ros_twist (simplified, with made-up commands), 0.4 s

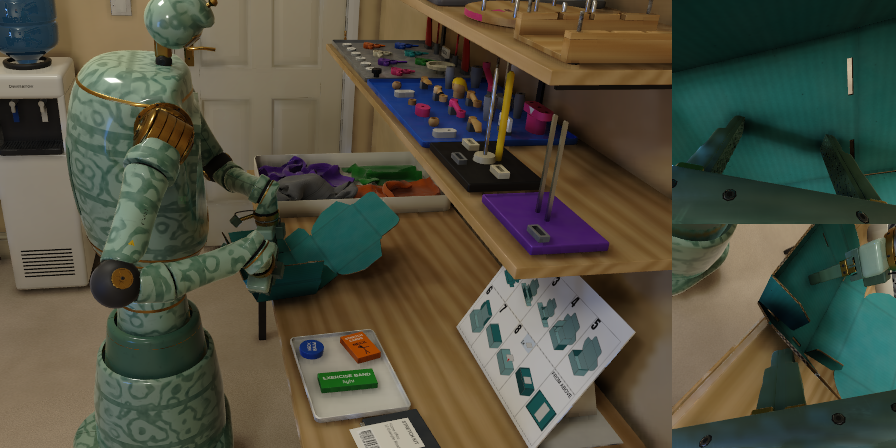R 288 -212 848, 25 65 -72, 27 66 70, 0. L 320 41 756, 9 -3 -100, 30 95 0, 80. Base. Camera 116 -1636 1689, 20 88 -43, 98 -20 4

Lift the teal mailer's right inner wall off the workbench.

right_twist: {linear: {x: -0.005, y: -0.081, z: -0.079}, angular: {x: -0.13, y: 0.08, z: -0.92}}
right_gripper: {position: 0.000}
left_twist: {linear: {x: 0.000, y: 0.000, z: 0.000}, angular: {x: 0.00, y: 0.00, z: 0.00}}
left_gripper: {position: 0.080}
cmd_vel: {linear: {x: 0.000, y: 0.000}, angular: {z: 0.000}}
